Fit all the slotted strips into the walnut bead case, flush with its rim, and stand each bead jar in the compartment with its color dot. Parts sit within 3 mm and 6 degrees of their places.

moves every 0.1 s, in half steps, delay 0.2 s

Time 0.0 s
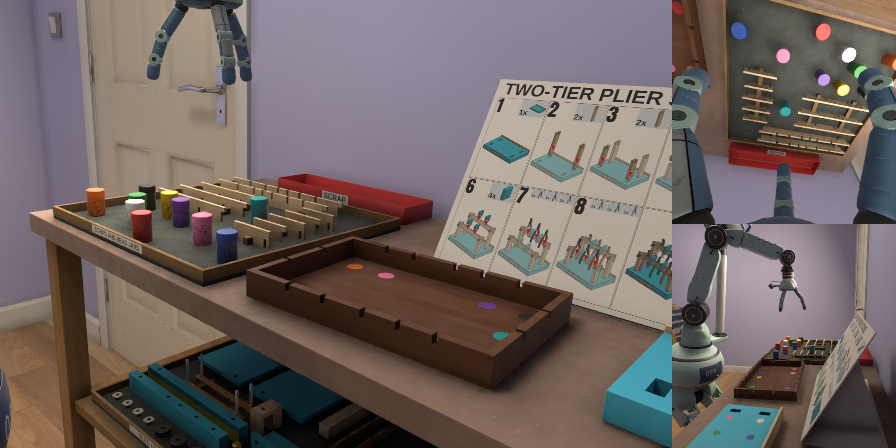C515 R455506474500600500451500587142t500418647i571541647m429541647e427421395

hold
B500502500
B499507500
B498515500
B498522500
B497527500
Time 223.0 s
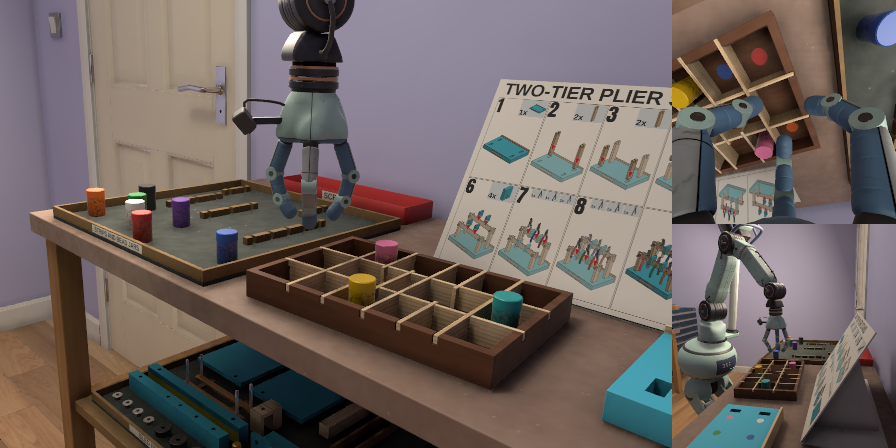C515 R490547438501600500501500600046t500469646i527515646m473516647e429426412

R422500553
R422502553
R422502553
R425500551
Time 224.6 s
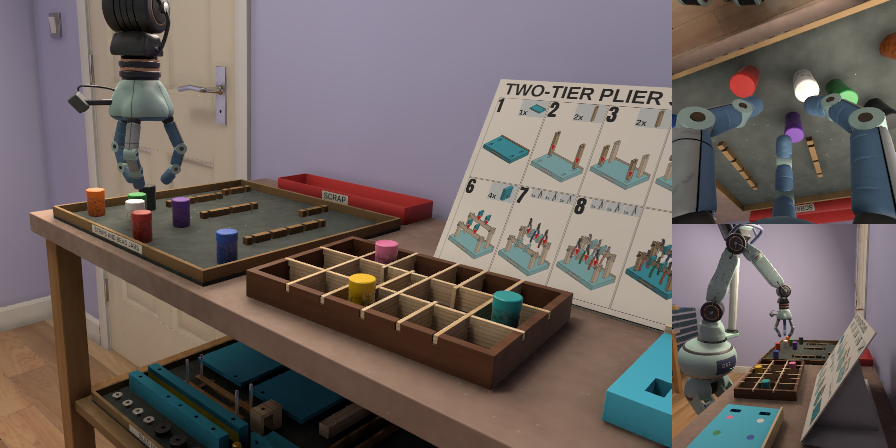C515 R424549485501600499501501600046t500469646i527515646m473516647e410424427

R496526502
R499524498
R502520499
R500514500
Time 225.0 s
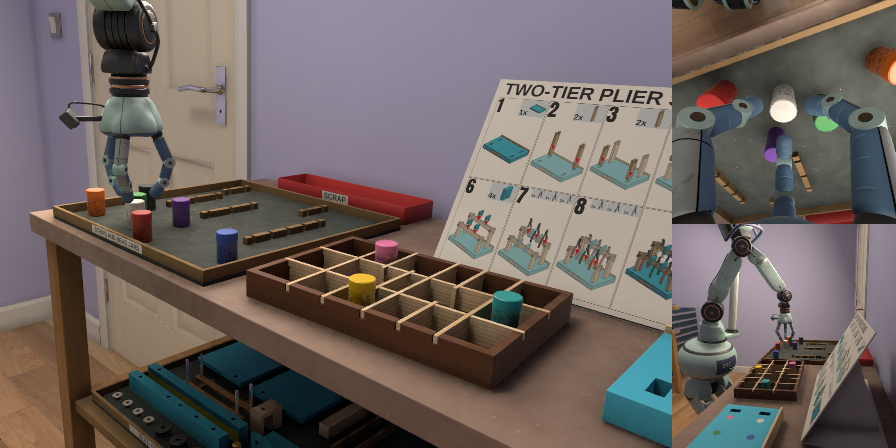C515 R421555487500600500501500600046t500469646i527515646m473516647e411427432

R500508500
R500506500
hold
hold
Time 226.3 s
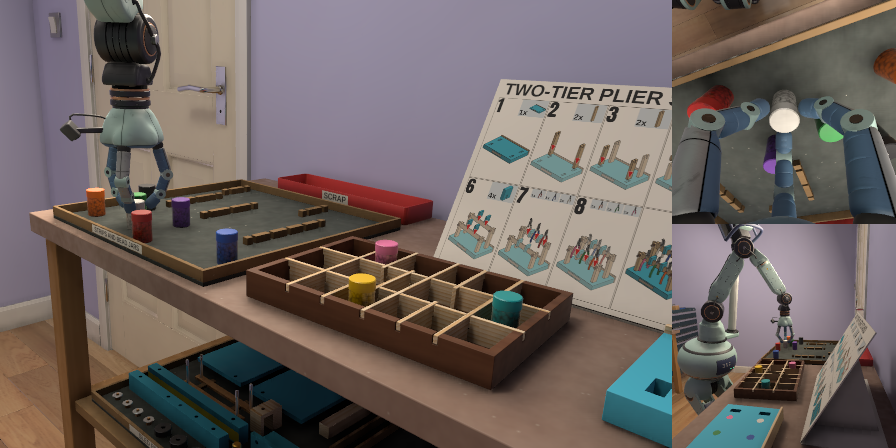C515 R421558487500600500501500600029t500477647i520512647m481511647e412428434

Rt500503498i497498498m503498498
Rt500506496i492495495m508495495
Rt500510495i487492493m513492493
Rt500512495i486492493m514492493
hold
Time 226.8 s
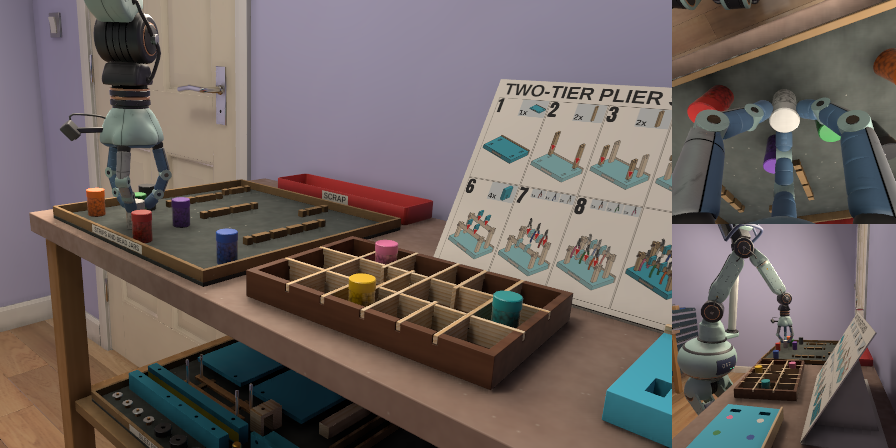C515 R421558487500600500501500600024t500480646i519511646m484509646e412428434

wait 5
R500496500
R500490500
R500482500
R499476498
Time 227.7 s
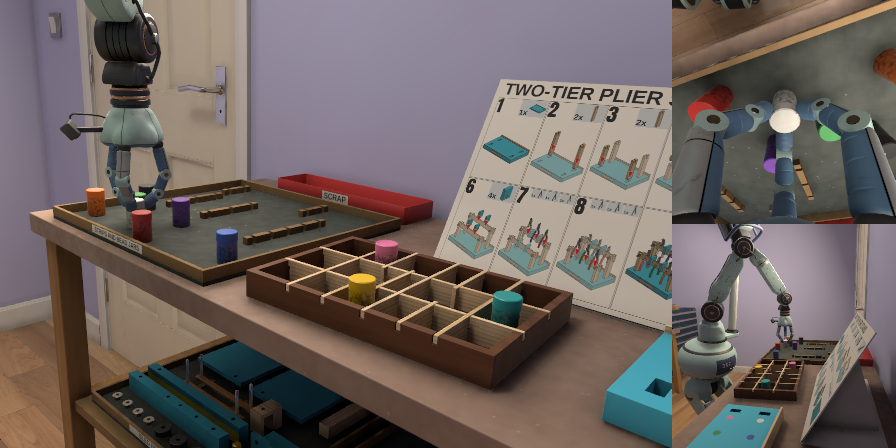C515 R421557487500600500501500600024t500480646i518511646m484510646e412427433

R499466498
R502456499
R512448489
R528448475
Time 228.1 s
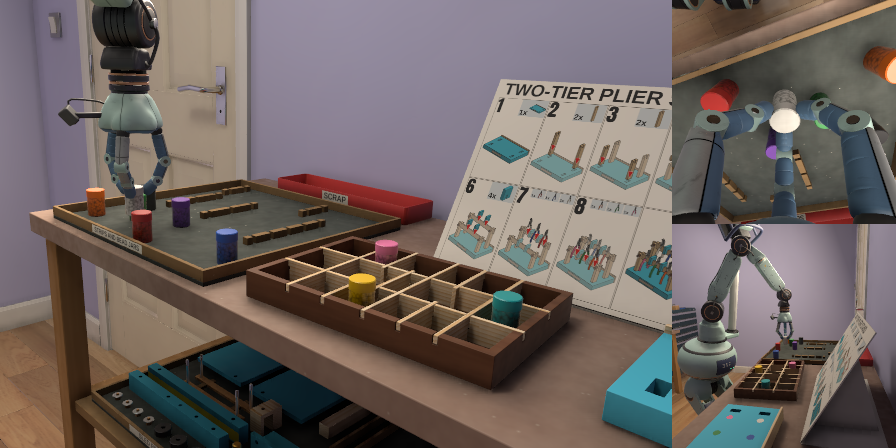C515 R421550487500600500501500600024t500480646i518511646m484510646e410424428

R549464459
R566486449
R569496442
R570500440
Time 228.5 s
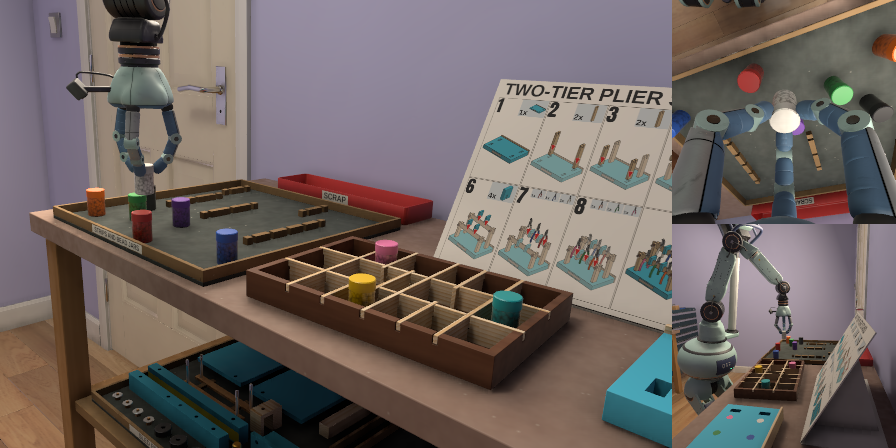C515 R431542479500600500501500600024t500480646i518511646m484510646e410421418

R569498438
R569498438
R569498438
R569500438
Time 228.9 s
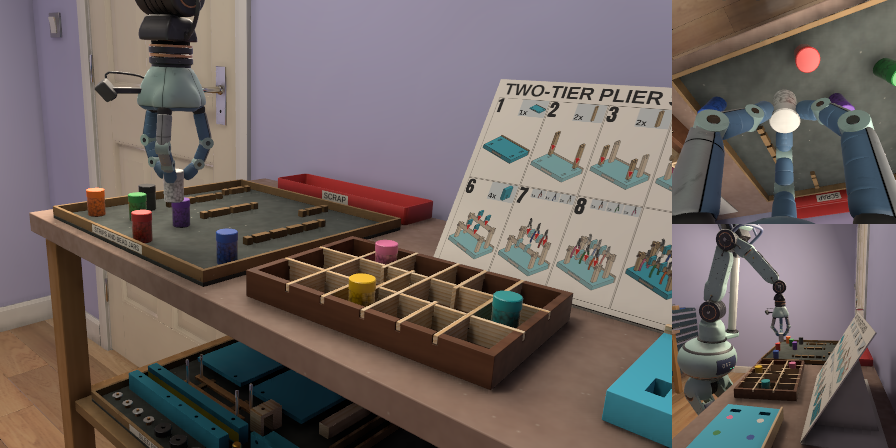C515 R446542465499600501501499600024t500480646i518511646m484510646e411419412

R571500437
R570500435
R568502436
R569502438
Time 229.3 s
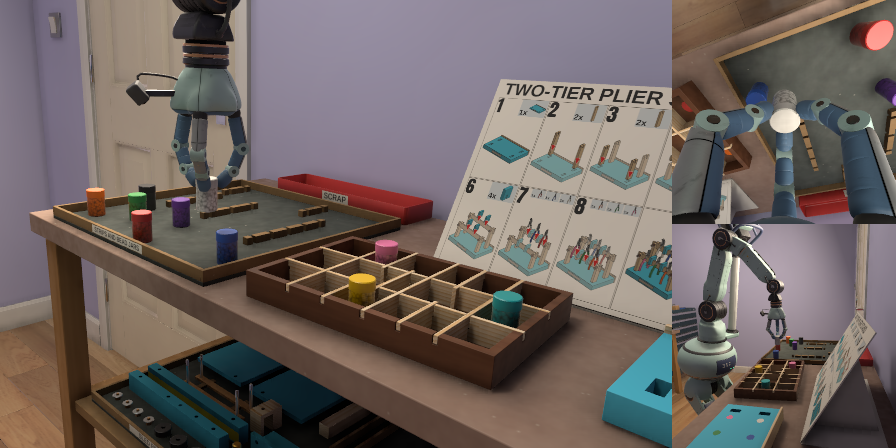C515 R461541451499600501501499600024t500480646i518511646m484510646e414419409

R570502440
R568500439
R574498438
R574500438
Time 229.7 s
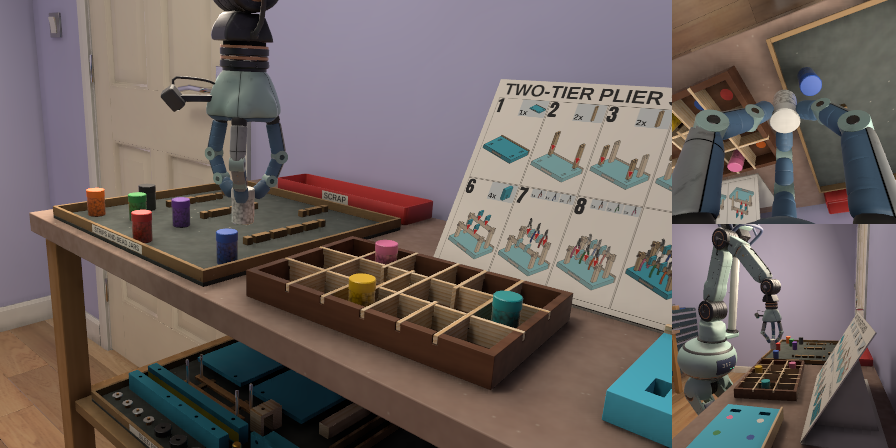C515 R476541437499600501501499600024t500480646i518511646m484510646e419421408

R571500441
R569500442
R569500441
R569500438
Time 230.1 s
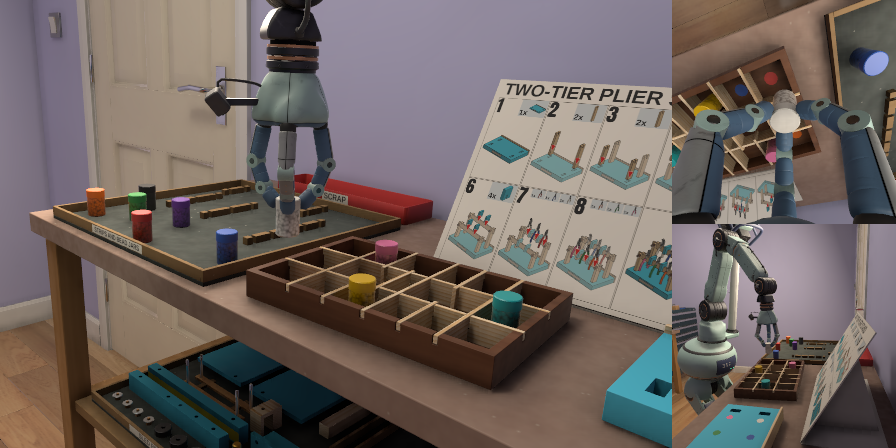C515 R492541424499600500501500600024t500480646i518511646m484510646e427424406

R569500438
R569500441
R570500440
R569500441
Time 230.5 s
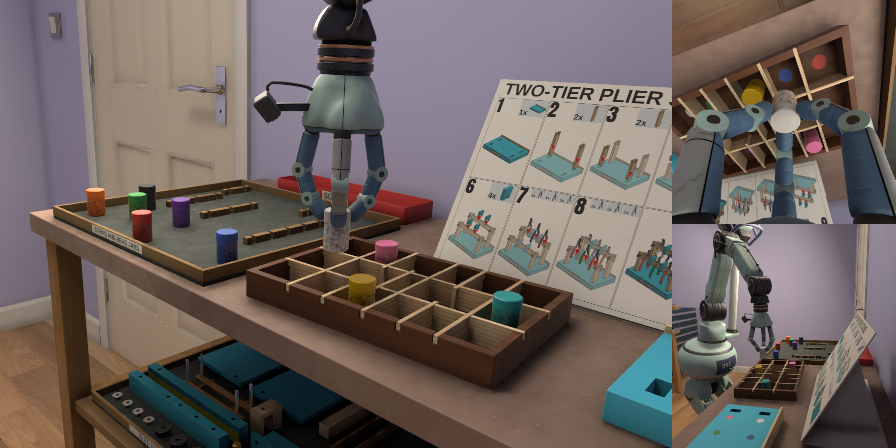C515 R507541410499600500501500600024t500480646i518511646m484510646e436428403

R570502440
R570504440
R569502438
R566502440
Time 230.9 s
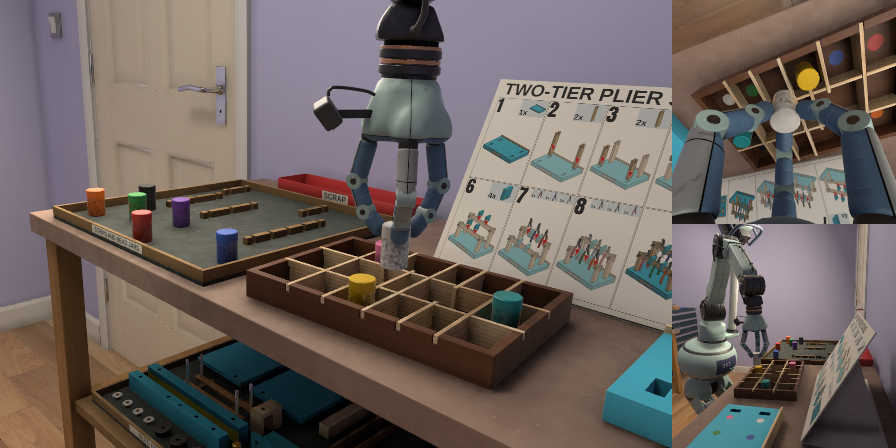C515 R522541397499600500501500600024t500480646i518511646m484510646e447435398

R558510446
R549520455
R535526471
R518526486
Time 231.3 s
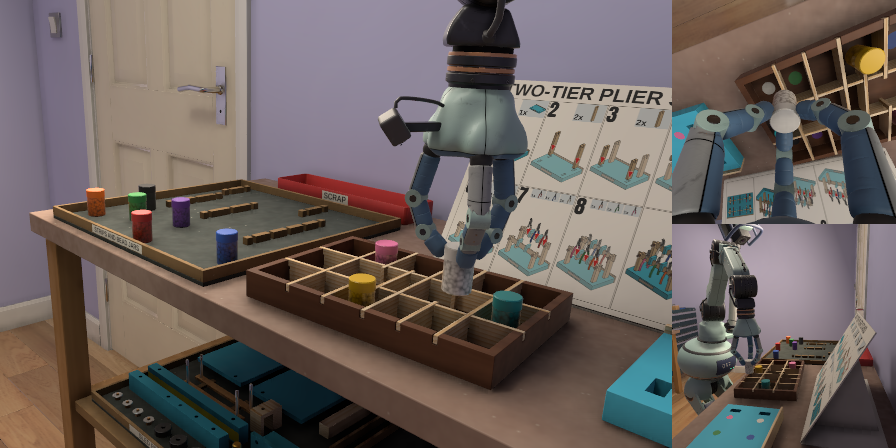C515 R535544385499600500501500600024t500480646i518511646m484510646e457444393

R506520495
R501512497
R500508500
R500506500
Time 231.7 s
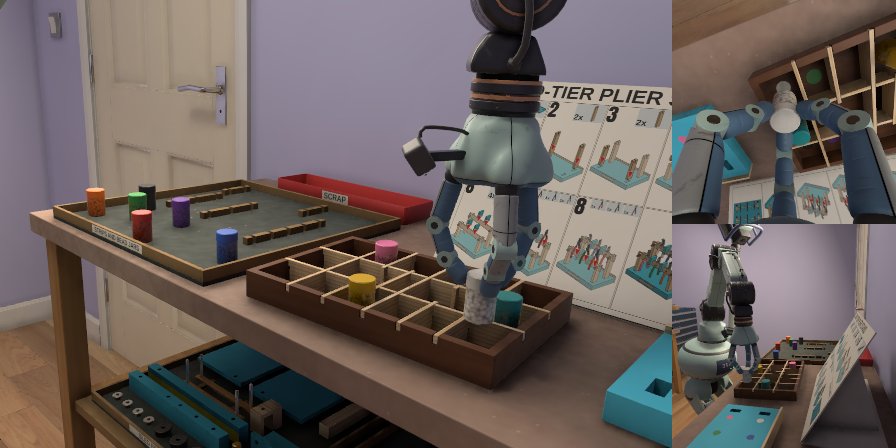C515 R537548383500600500501500600024t500480646i518511646m484510646e460447392

hold
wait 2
R500502500
R502506499
R502512499
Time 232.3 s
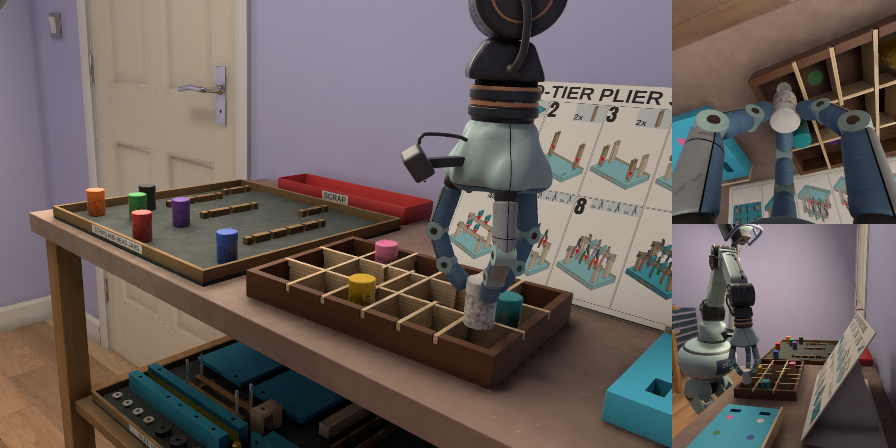C515 R537549383500600500501500600024t500480646i518511646m484510646e460448392

R500514500
R500516500
R500518500
R500518500
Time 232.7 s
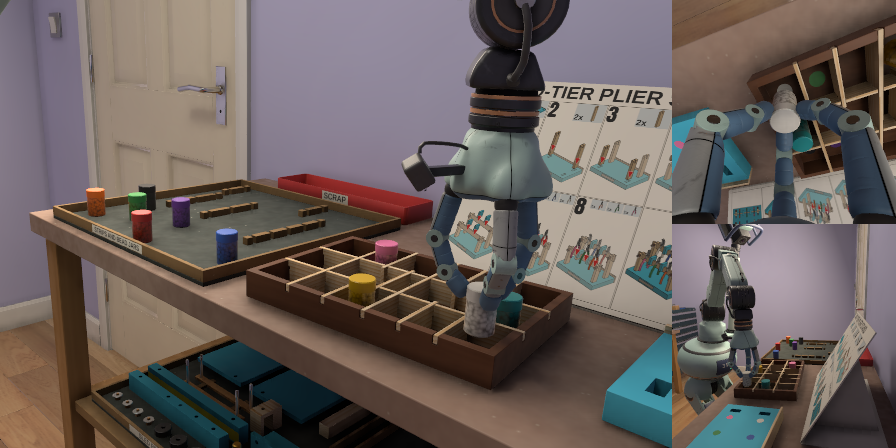C515 R537552383500600500501500600024t500480646i518511646m484510646e461449392

R500516500
R500512500
R500512500
R500510500
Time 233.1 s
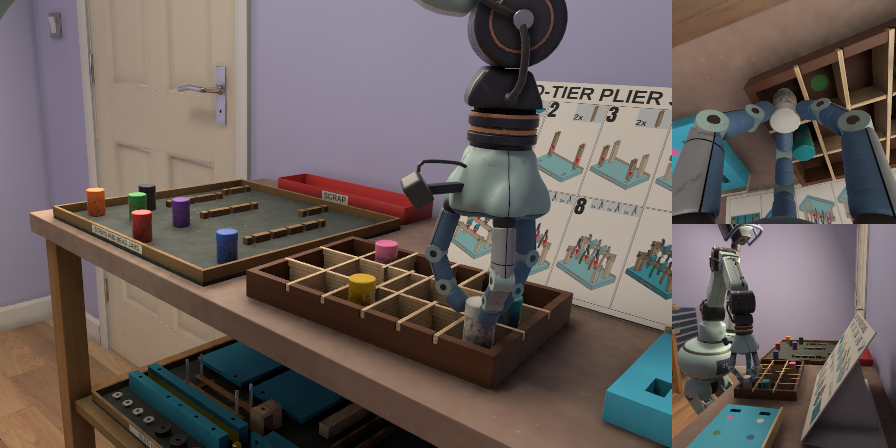C515 R538555383500600500501500600024t500480646i518511646m484510646e462451392

R500508500
hold
R501504502
hold
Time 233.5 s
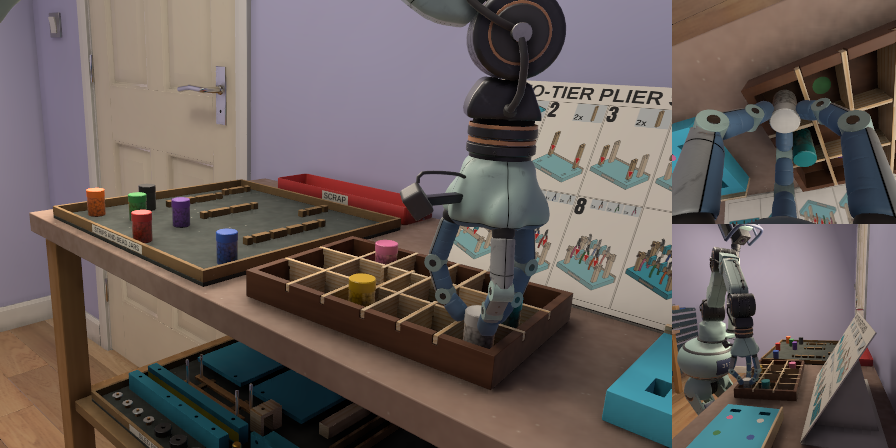C515 R538557383500600500501500600024t500480646i518511646m484510646e463451392

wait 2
Rt500505498i493495497m507496497
Rt500501500i499500500m501500500
Rt500498500i502501500m498501500
Rt500496500i503502500m496502500
Rt500492500i506504500m492504500
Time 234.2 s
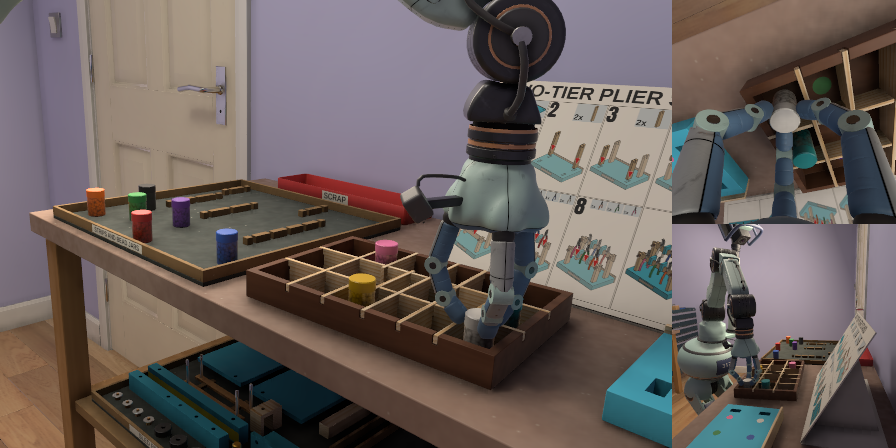C515 R538558383500600500501500600026t500479647i519512647m483510647e463451392

Rm493504500
Rt500496500i503501500
Rm498501500
hold
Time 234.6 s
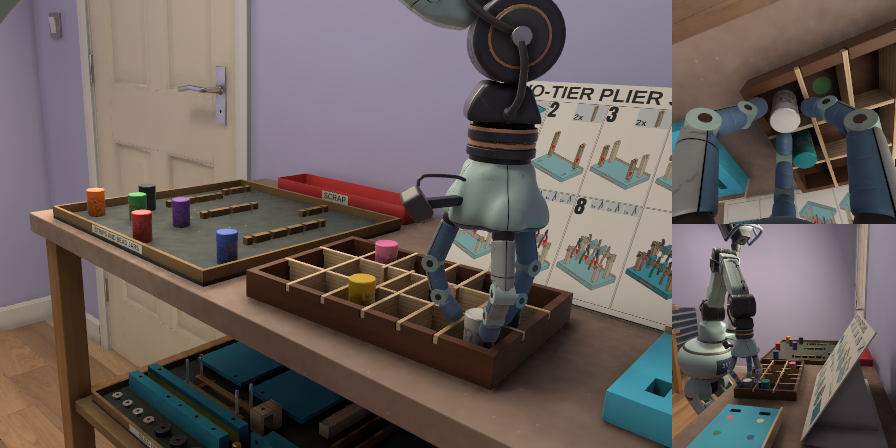C515 R538558383500600500501500600041t500471647i525515647m476514647e463451392

hold
R499498498
R499496498
R500492500
R500484500
R500478500
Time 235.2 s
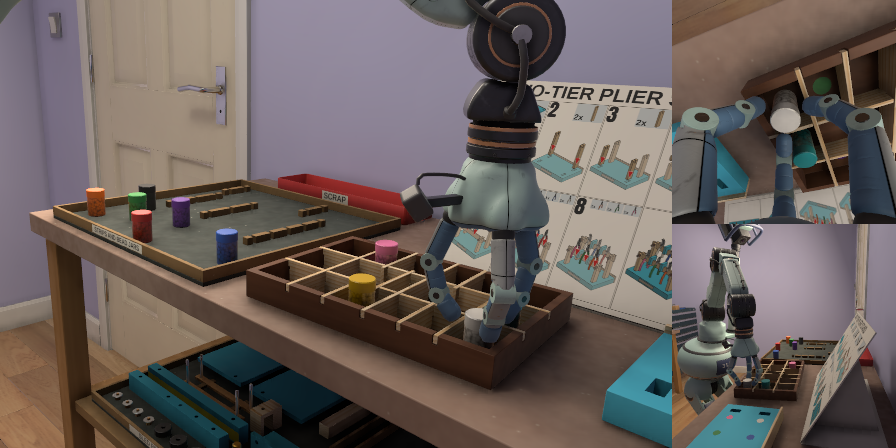C515 R538557383500600500501500600042t500471647i525514647m475515647e463451392

R500472500
R500476500
hold
R502498499
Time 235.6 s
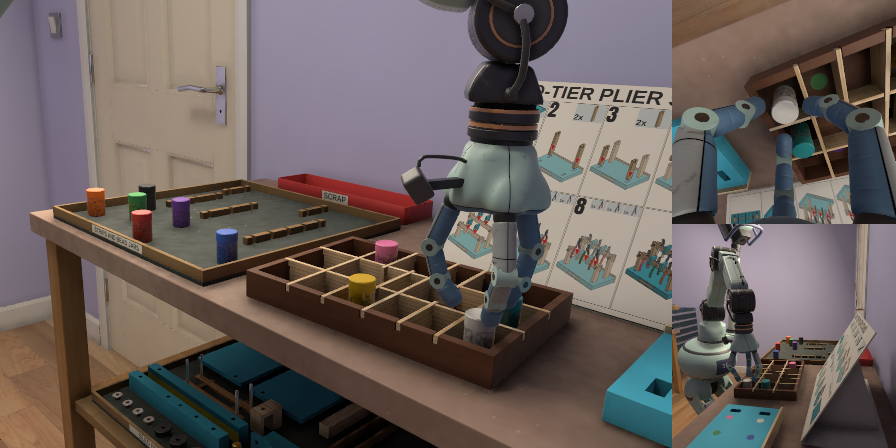C515 R538552383500600500501500600042t500471647i525514647m475515647e461449392

hold
hold
R488490508t500498500i502501500m498501500
R474480520
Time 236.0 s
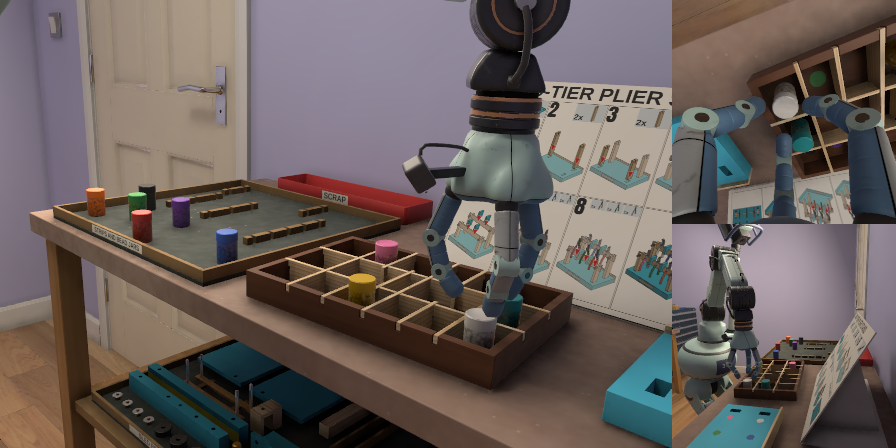C515 R538551383500600500501500600042t500471647i525514647m475515647e461449392

R456480538i501501500
R443486551
R437490557
R433494559
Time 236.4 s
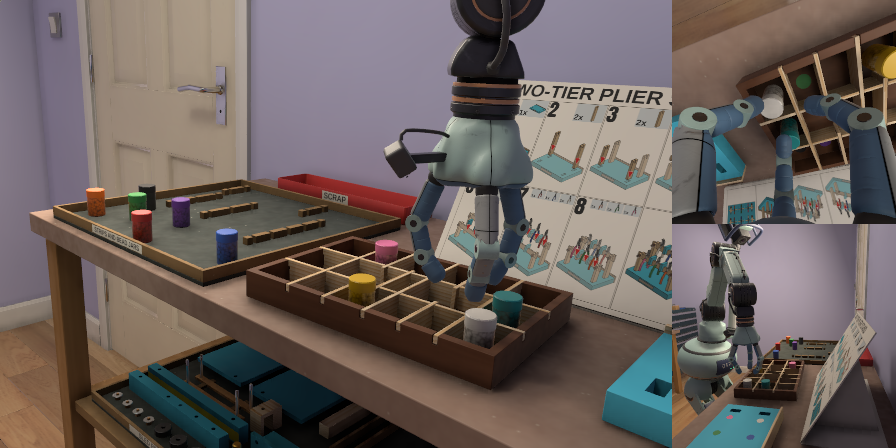C515 R531548388500600500501500600046t500469647i527515647m473516647e454441395

R433498559
R436500559
R436498559
R433498559
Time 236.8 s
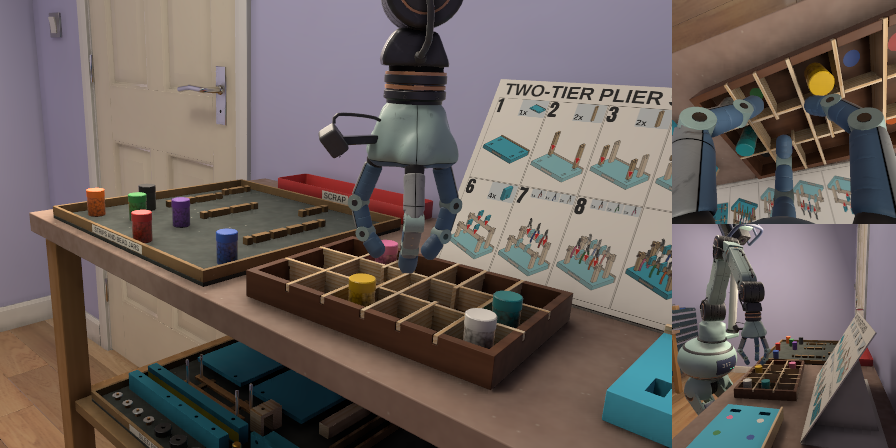C515 R517547401501600500501500600046t500469647i527516647m473516647e444433401

R431498559
R435498558
R436500559
R436500559
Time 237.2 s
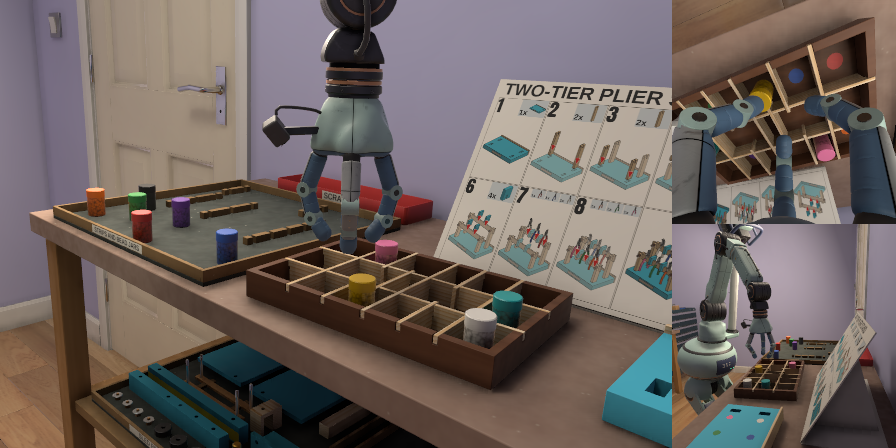C515 R502547415500600500501500600046t500469647i527516647m473516647e435428405

R435502558
R434504560
R431502559
R432500557
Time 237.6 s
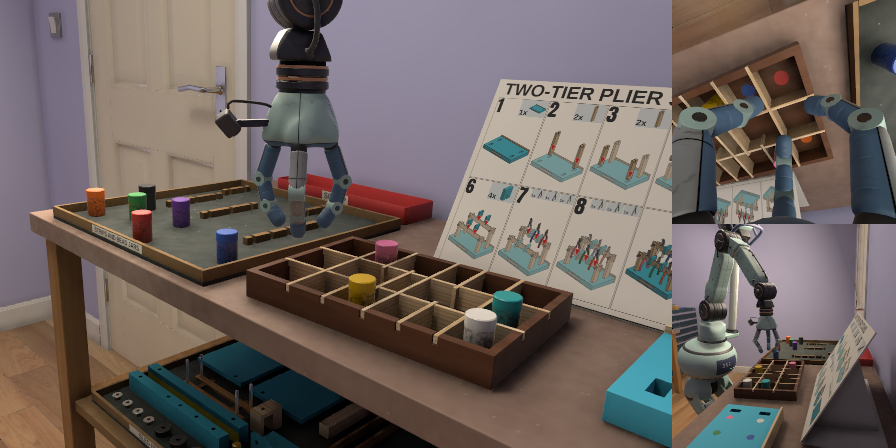C515 R488547428500600499501501600046t500469647i527516647m473516647e427424408

R434500556
R438504554
R450514548
R461524538
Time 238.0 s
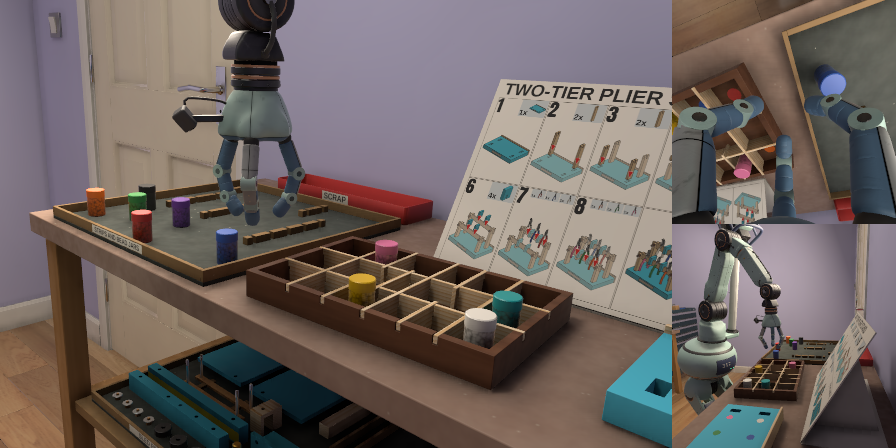C515 R473547441501600499501501600046t500469647i527516647m473516647e420422410

R478528522
R489528510
R495526503
R498522501
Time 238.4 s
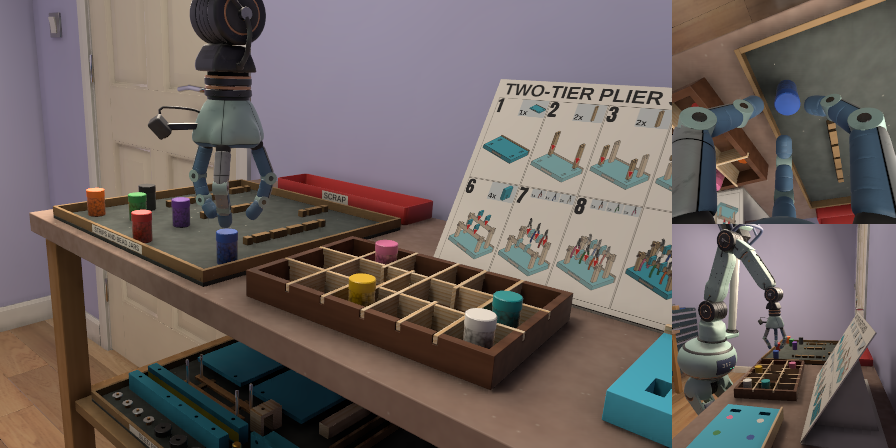C515 R466552448500600500501500600046t500469647i527516647m473516647e422423414

R500516500
R502514499
R502510499
R500506500
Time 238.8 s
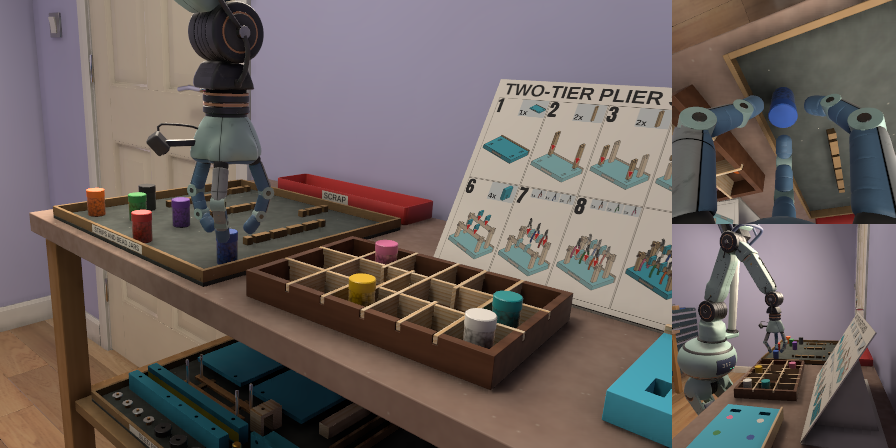C515 R465557448500600500501500600046t500469647i527516647m473516647e425425416

hold
hold
hold
Rt500505500i495497500m505497500
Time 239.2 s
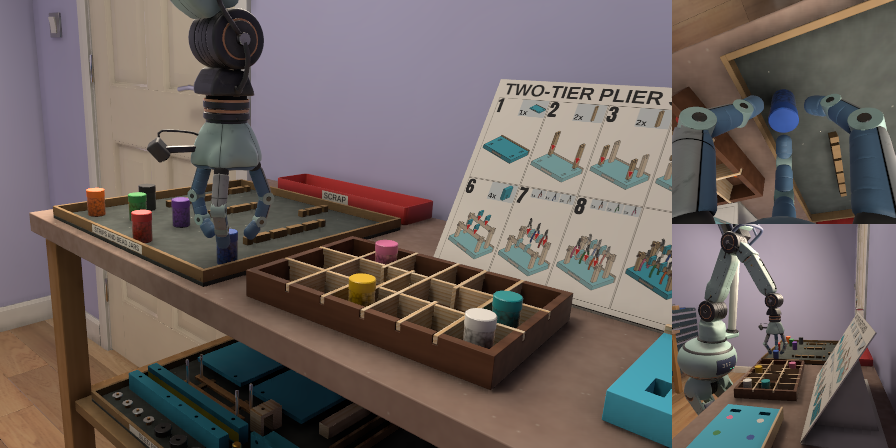C515 R466558448500600500501500600046t500469647i527516647m473516647e425425416

hold
Rt500505500i495497500m505497500
Rt500505500i495497500m505497500
Rt500505500i495497500m505497500
Rt500505500i495497500m505497500
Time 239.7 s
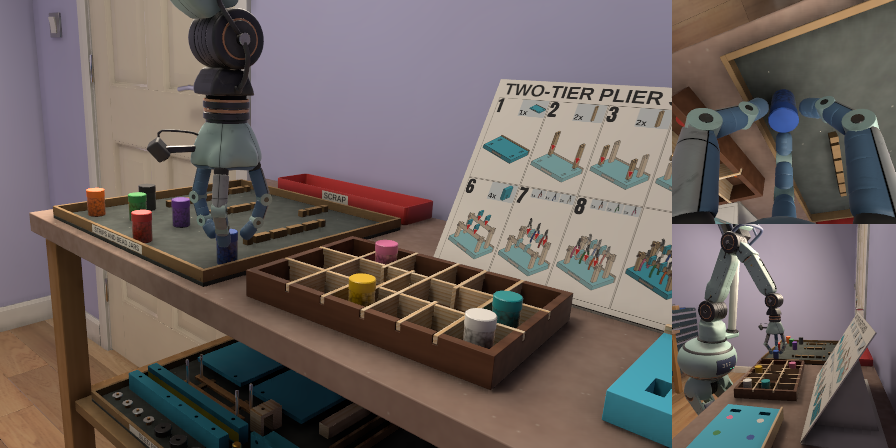C515 R466558448500600500501500600033t500476647i521512647m479512647e425425416

Rt500505500i495497500m505497500
Rt500502499i498498499m502499499
Rt500505497i492495496m507496496
Rt500510495i487492493m512493493
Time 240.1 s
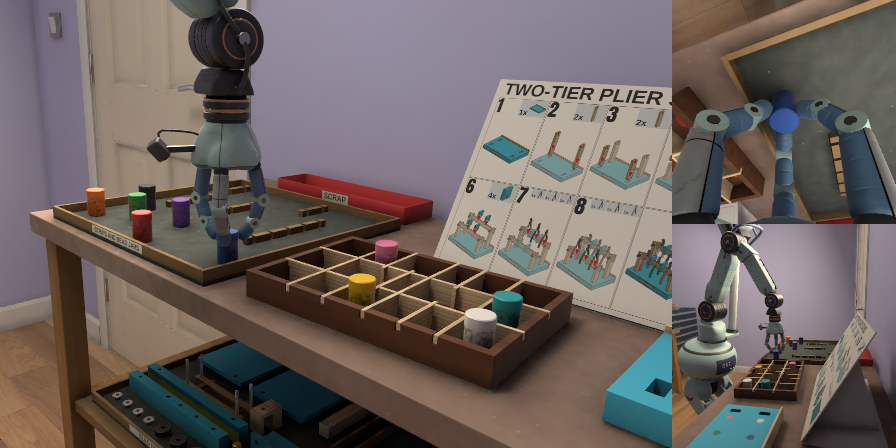C515 R466558448500600500501500600026t500478647i518511648m482510648e425425416

Rt500512495i485491492m514492493
hold
Rt500509496i488493494m511494495
Rt500508497i490494495m509495496
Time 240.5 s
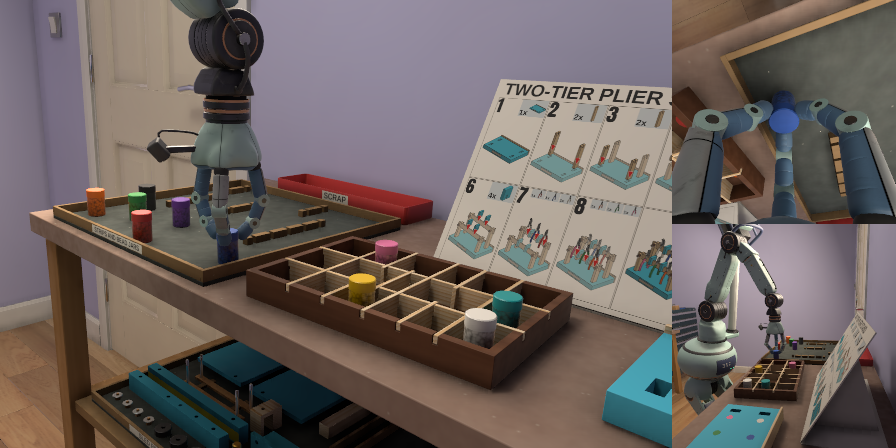C515 R466558448500600500501500600024t500479646i517510647m483510646e425425416

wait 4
R500496500
R500490500
R500482500
R497476499
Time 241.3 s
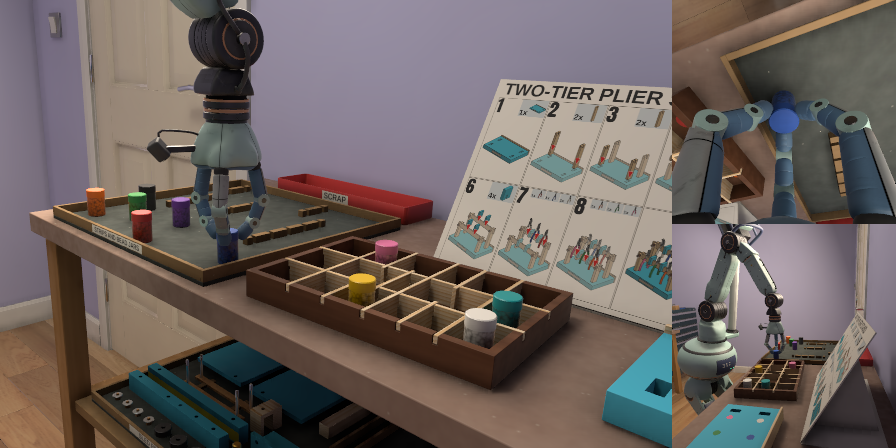C515 R466558448500600500501500600025t500479646i517510647m483510646e424425416

R499466498
R501456497
R509446491
R520444478
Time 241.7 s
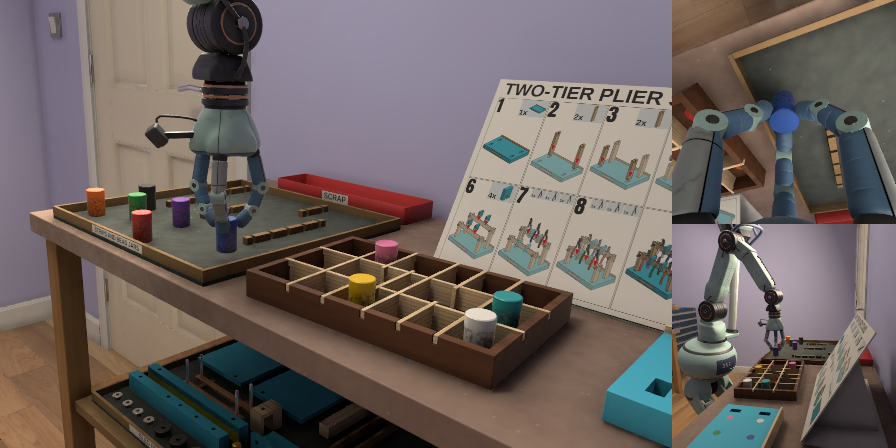C515 R465551448500600500501500600025t500479646i517510647m483510646e420422412

R536462461i490492495
R552484447
R560498442i490493495
R564500441t500509496i489493494m510494495
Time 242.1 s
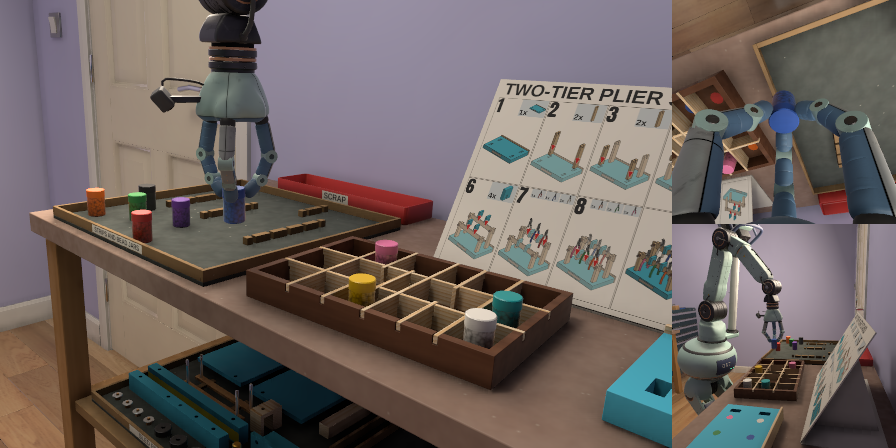C515 R471541441500600500501500600025t500479647i518510647m483510646e417420408

R563502439t500510496i487492493m512493494
R563502439t500511495i486491492m513492493
R564500441
R562502441m513493494
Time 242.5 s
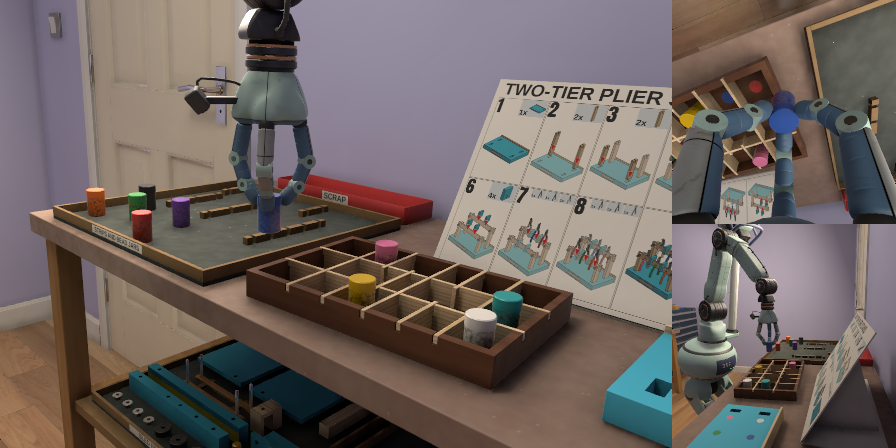C515 R485541428499600501501499600024t500479646i517510647m483510646e424422406

R552510449
R542518459
R526524476
R512528487
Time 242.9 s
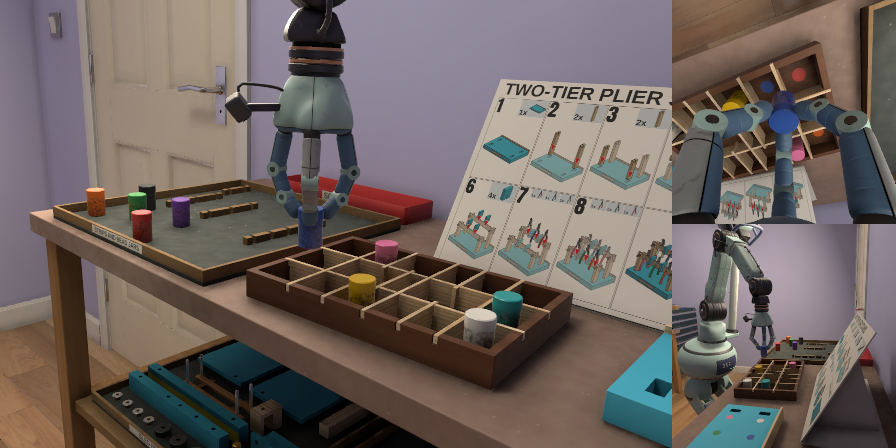C515 R497543416499600500501500600024t500479646i517510646m483510646e432426404

R503522496
R502516499
R500510500
R500506500
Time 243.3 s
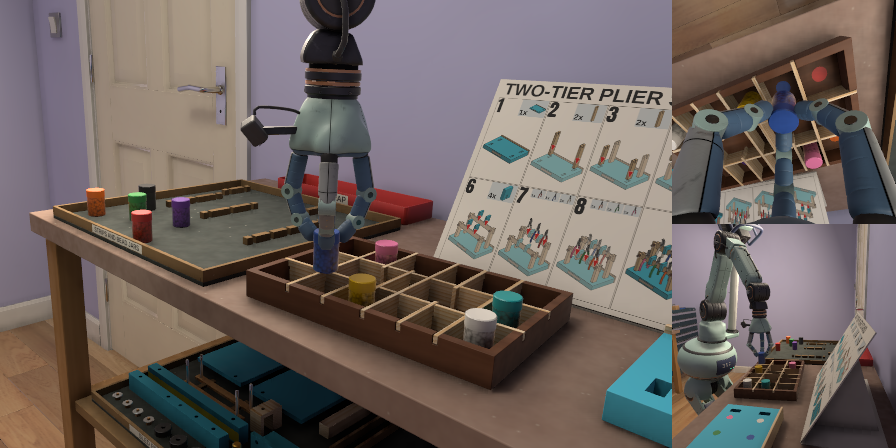C515 R500548413500600500501500600024t500479646i517510646m483510646e436428404

hold
hold
hold
R500504500
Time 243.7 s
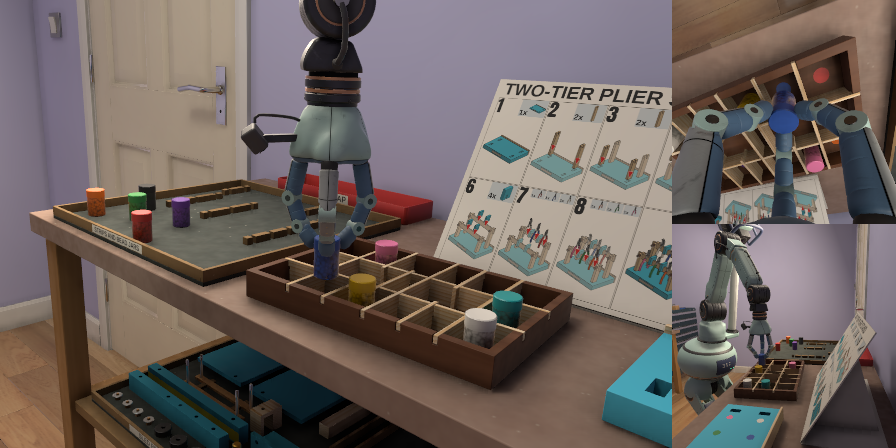C515 R500549413500600500501500600024t500479646i517510646m483510646e436428404

R499508498
R499510498
R499512498
R500516500
R500518500
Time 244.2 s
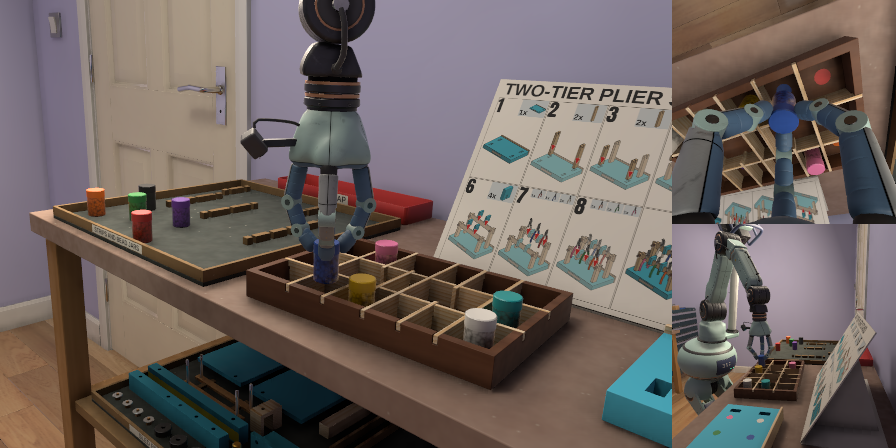C515 R500551413500600500501500600024t500479646i517510646m483510646e437429405

R500518500
R500516500
R500514500
R500510500
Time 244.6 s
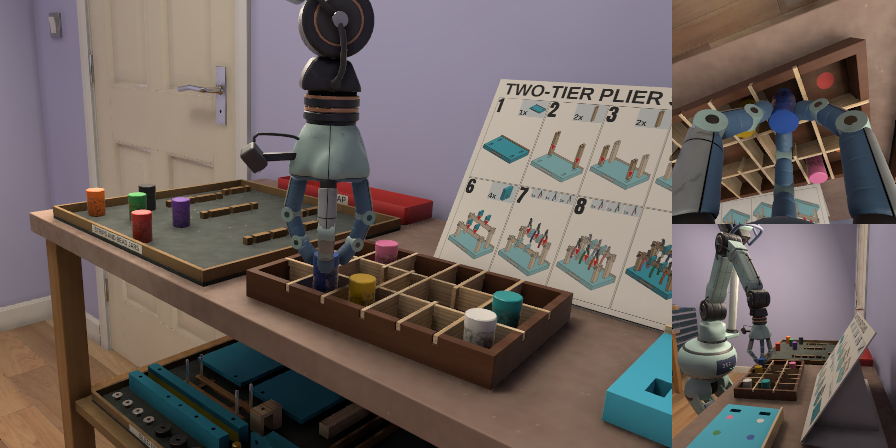C515 R500555413500600500501500600024t500479646i517510646m483510646e439431405

R500508500
R500506500
R501504502
R501504502
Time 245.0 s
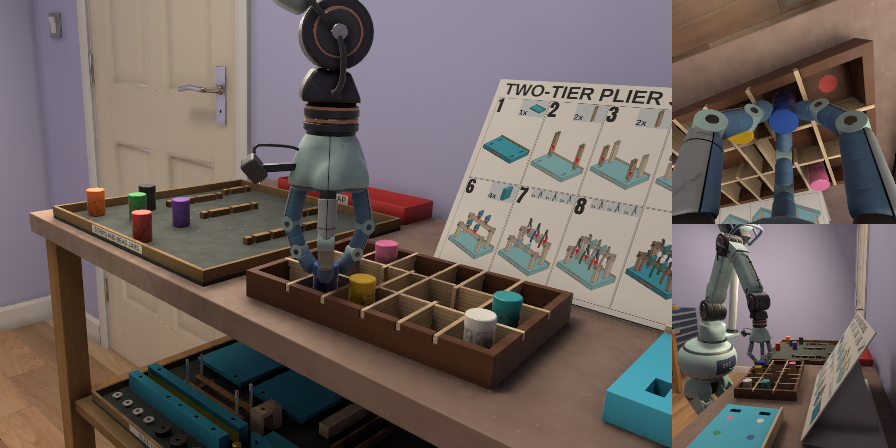C515 R500557413500600500501500600024t500479646i517510646m483510646e441431405

hold
hold
hold
Rt500506498i493495497m506496497
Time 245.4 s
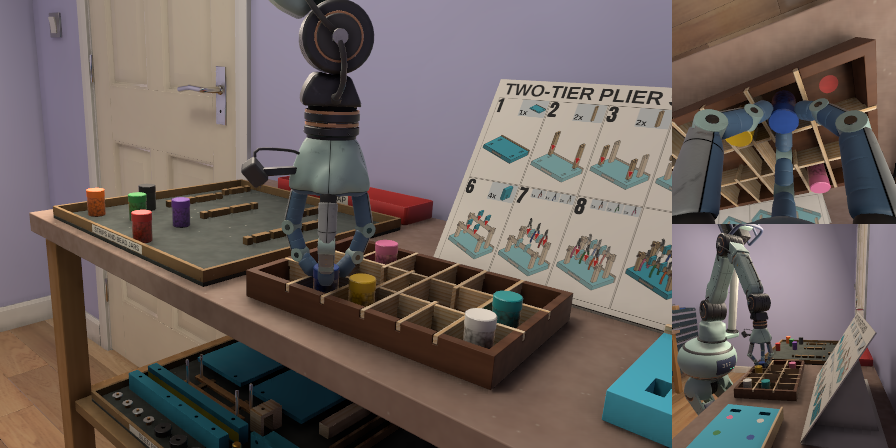C515 R500558413500600500501500600025t500479646i517510646m483510646e441432405

Rt500501500i499500500m501500500
Rt500498500i502501500m498501500
Rt500496500i503502500m497502500
Rt500492500i507504500m493504500
Rt500494500
Rt500497500i504502500
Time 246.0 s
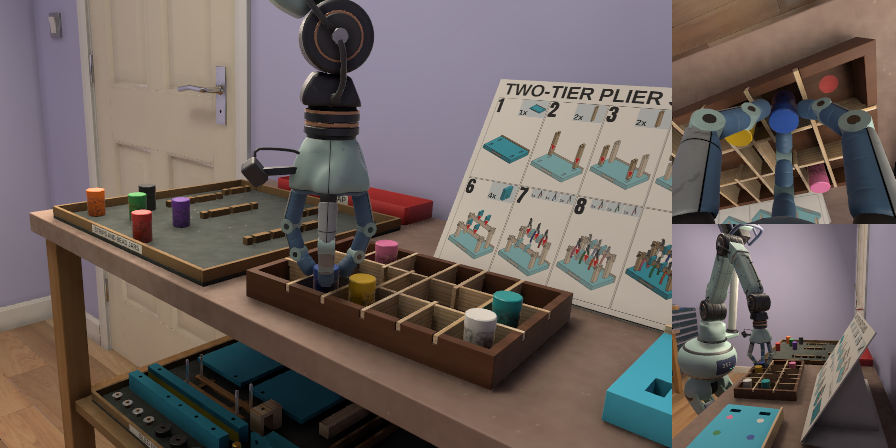C515 R500558413500600500501500600034t500474647i521512647m479512647e441432405

hold
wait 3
R498496501
R498490501
R498484501
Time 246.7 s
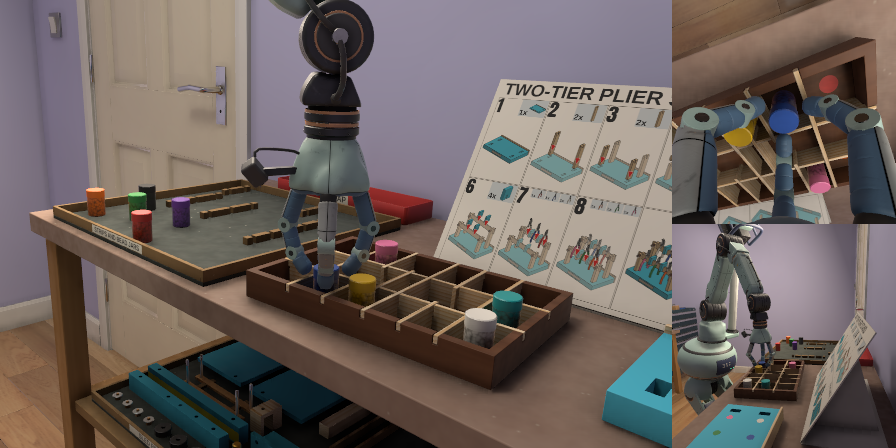C515 R500558413500600500501500600042t500471647i525514647m475515647e441432405

R500478500
R500472500
R500476500
hold
